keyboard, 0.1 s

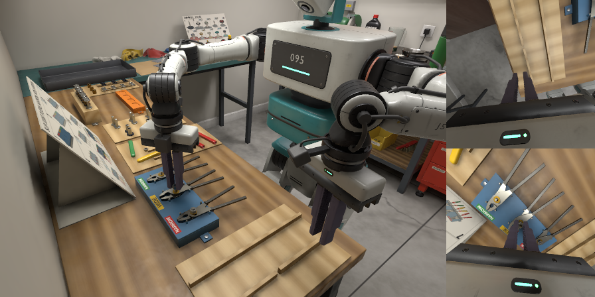R -123 454 559, 0 100 0, 96 0 -28, 13. L 189 408 357, 0 100 0, -47 0 88, 15. Base. Camera 521, 0 53 85, 100 -1 0

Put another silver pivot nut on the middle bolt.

R> f1 x13
